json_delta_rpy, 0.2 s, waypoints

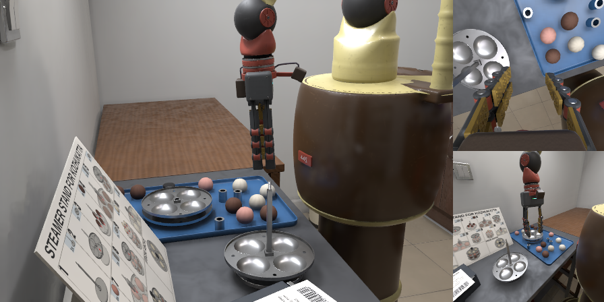R 384 125 189, -6 4 -100, -49 -87 -1, 54. Camera 799 912 490, -37 -88 -31, -92 39 -2

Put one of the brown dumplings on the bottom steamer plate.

{"arm": {"position": {"x": -24.9, "y": -32.9, "z": -40.0}, "rotation": {"roll": -0.7, "pitch": -0.3, "yaw": -0.3}}}
